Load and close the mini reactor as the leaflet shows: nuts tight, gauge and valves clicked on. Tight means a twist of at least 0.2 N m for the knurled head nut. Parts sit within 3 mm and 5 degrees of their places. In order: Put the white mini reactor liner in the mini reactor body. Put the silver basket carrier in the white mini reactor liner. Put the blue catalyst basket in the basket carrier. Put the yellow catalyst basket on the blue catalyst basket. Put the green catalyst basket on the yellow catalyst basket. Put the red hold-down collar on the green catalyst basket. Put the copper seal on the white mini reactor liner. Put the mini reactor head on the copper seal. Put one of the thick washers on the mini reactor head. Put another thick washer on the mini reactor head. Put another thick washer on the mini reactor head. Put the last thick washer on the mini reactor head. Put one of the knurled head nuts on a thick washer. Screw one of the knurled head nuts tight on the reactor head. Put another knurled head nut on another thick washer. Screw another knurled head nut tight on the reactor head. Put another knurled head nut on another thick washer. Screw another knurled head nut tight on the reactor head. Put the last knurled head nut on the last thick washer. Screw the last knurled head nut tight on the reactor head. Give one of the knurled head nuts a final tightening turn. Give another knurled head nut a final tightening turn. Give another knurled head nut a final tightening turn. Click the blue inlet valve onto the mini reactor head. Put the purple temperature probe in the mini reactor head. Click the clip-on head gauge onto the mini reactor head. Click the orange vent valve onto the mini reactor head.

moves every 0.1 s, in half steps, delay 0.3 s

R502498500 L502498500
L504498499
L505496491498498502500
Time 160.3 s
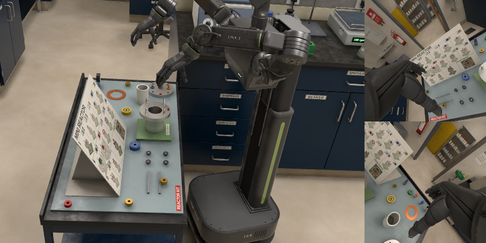C536 R474711688500600500404500471081t513490603i518589604m503590605r489590602l476588586e520664768 L506695580500600500596500529081t513510603i518411604m503410605r489410602l476412586e601647564

L511490479498496502500
L519484462495492503500e524498501
L530476444493488505500e538498503
L541470425491484507500e550498503
L553466411489482507500e562504503
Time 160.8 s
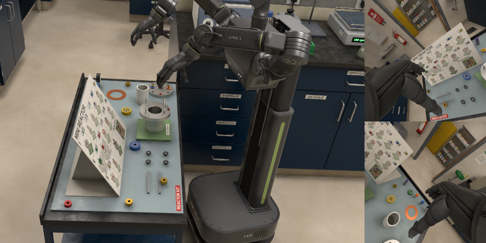C536 R474711688501600500404500471081t513490603i518589604m503590605r489590602l476588586e520664768 L506694578500600499595501531081t513510603i518411604m503410605r489410602l476412586e601647564

L565466396489478507500e570510502
L579466386491476507500e581516501
L592470380493474507500e587526500
L604478377495474507500e591534501
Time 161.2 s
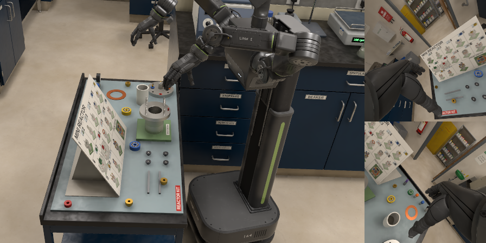C536 R474711688501600500404500471081t513490603i518589604m503590605r489590602l476588586e520664768 L512690566496600495592505538081t513510603i518411604m503410605r489410602l476412586e609648564

L612488376497474508500e593546499
L618502381499474506500
L619520389503476505500
R502500502 L615538401506480503500e578582493
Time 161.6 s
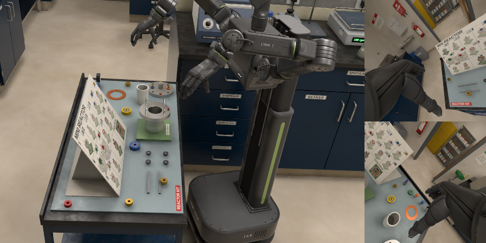C536 R474711688501600500404501471081t513490603i518589604m503590605r489590602l476588586e520664768 L526685546493599491586511550081t513510603i518411604m503410605r489410602l476412586e623652564

L605554414510484503500e568592489
L589570428512490502500e555600485
L571582443514496502500e537604481
L550590459514502500500e525606479
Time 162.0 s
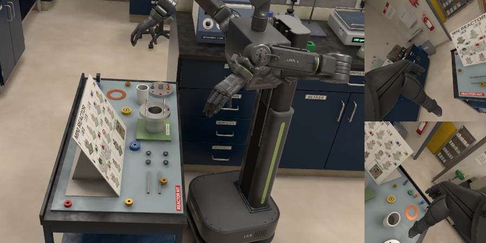C536 R474711688501600500404500471081t513490603i518589604m503590605r489590602l476588586e520664768 L545689529490599492578513561081t513510603i518411604m503410605r489410602l476412586e638662563

L528592474512508498500e509604477
L508590487512514498500e493598475
L490586499509518495500e482592473
L475576507507522495500e472582472
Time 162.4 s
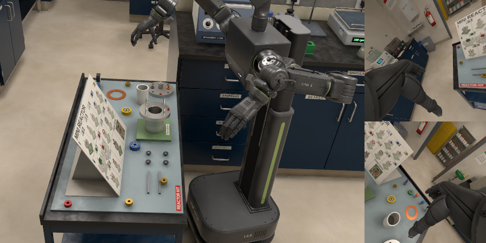C536 R474711688501600500404500471081t513490603i518589604m503590605r489590602l476588586e520664768 L556702519488599500577509563081t513510603i518411604m503410605r489410602l476412586e646678561

Re500500502 L464566513503524494500e463570475
Re500500500 L457554516501524494500e459558476
L455542520499526494500e455548477
L455532522495526493500e458536480
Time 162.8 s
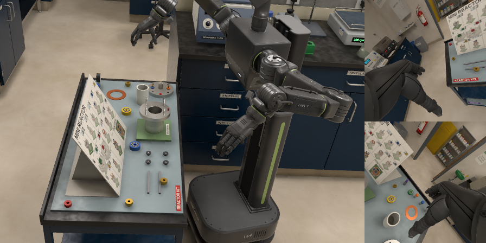C536 R474711688501600500404500471081t513490603i518589604m503590605r489590602l476588586e520664768 L554715519490599506583504556081t513510603i518411604m503410605r489410602l476412586e645694557

L457522520495524495500e460526482
L461516519493522495500e462518485
L466508515493518495500e462510485
L472504514491516495500e467508487
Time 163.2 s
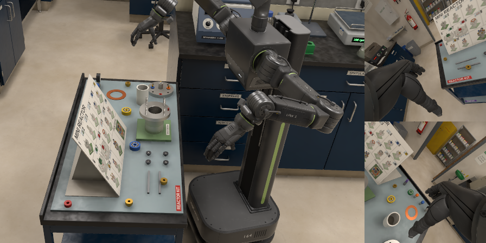C536 R474711688501600500404500471081t513490603i518589604m503590605r489590602l476588586e520664768 L547723521495600507590502544081t513510603i518411604m503410605r489410602l476412586e638702553

L476502513493514495500e475506490
L482500510492512497500e481504493
L487498506494508497500e483498494
L493498505
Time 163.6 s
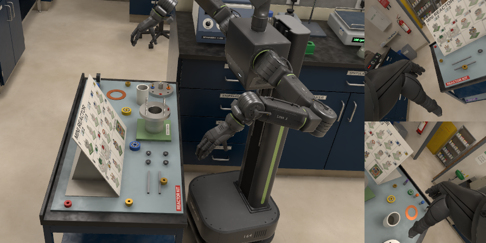C536 R474711688501600500404500471081t513490603i518589604m503590605r489590602l476588586e520664768 L541725523498600503594500534081t513510603i518411604m503410605r489410602l476412586e632705551

hold
hold
hold
hold
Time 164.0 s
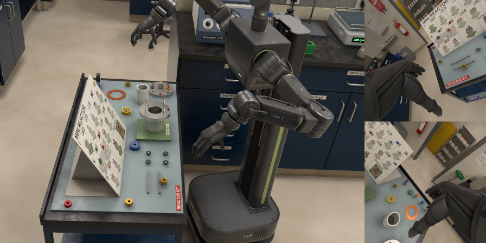C536 R474711688501600500404500471081t513490603i518589604m503590605r489590602l476588586e520664768 L539725524500600500595500530081t513510603i518411604m503410605r489410602l476412586e629705550

hold
L503498505
L503496505
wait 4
Rr500498500
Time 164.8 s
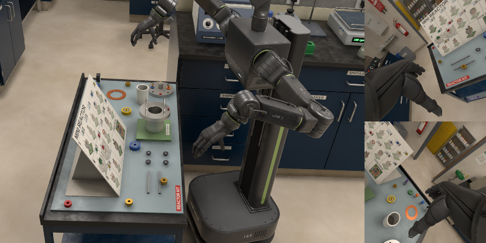C536 R474711688501600500404500471081t513490603i518589604m503590605r489590602l476588586e520664768 L539725524500600500595500530081t513510603i518411604m503410605r489410602l476412586e629705550

Ri501500500m501500500r500479500l501492504
Ri502500500r501454487l503466504
Rm502500500r502451465l506448486
Rr502469455l505457463
Rr501491470l502481464
Rr500499487l500498479
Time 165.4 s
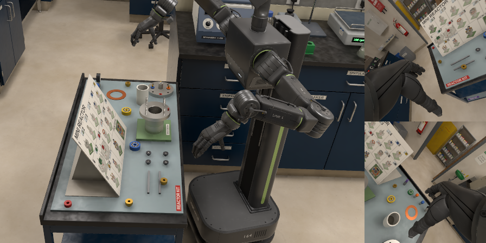C536 R474711688501600500404500471081t513490603i519589604m504590605r490553596l478563592e520664768 L539725524500600500595500530081t513510603i518411604m503410605r489410602l476412586e629705550

Rr500500496l500500495
R502506502t500503501i500494501m500497500l501501497
R502528500t500505501i500492501m500495500
R502558500500502500500m500495500
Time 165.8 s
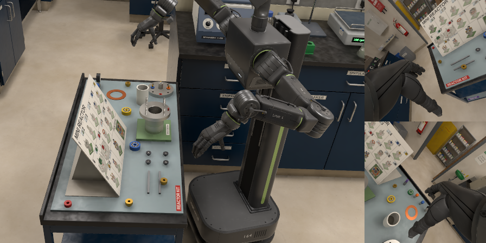C536 R474711688501600500404500471081t513489603i520589604m505590605r491534557l482532553e520664768 L539725524500600500595500530081t513510603i518411604m503410605r489410602l476412586e629705550

R500594500500504500500t500505500m500495500l500500499
R500622498500506500500t500502500m500499500e469536488
R500638498500506502500t500515502i500493501m500493500r500500499l500500499e464548485
R502644498500506502500t500502500i500499500m500498500r500499500e458566482
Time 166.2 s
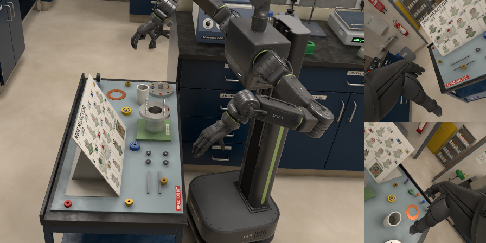C536 R474717687501600500404501472076t513494604i520581605m505585605r492534555l482533551e519665767 L539725524500600500595500530081t513510603i518411604m503410605r489410602l476412586e629705550

R502644498t500510500i500496500m500495500r500500499
R504638499500504502500t500495499i500503499m500501500r500500501e460582480
R502618500498504500500e470578486
R504592501498504500500l500500501
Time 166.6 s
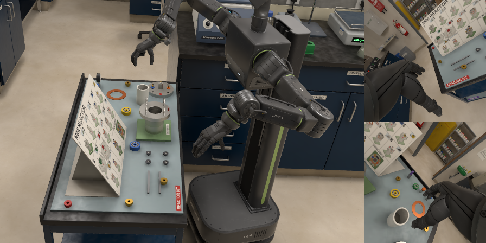C536 R473738687500600500403500475064t513502605i520578606m505580605r492533555l482533550e513673765 L539725524500600500595500530081t513510603i518411604m503410605r489410602l476412586e629705550

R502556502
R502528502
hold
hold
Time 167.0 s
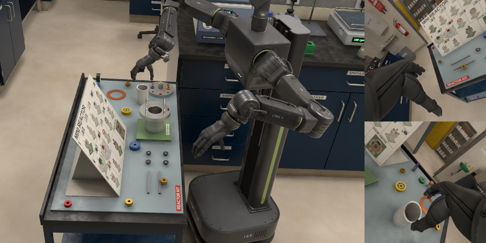C536 R473757687500600500403500477069t513499605i520580605m505580605r492534556l482533550e508685763 L539725524500600500595500530081t513510603i518411604m503410605r489410602l476412586e629705550

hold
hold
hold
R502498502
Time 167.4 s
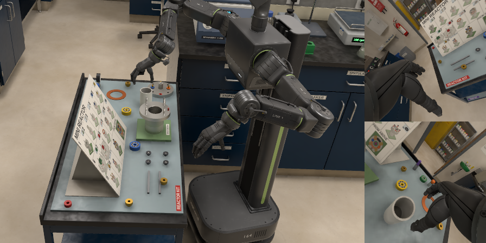C536 R473759687500600500403500478069t513498605i520580605m505580605r492534556l482533550e507687762 L539725524500600500595500530081t513510603i518411604m503410605r489410602l476412586e630705550

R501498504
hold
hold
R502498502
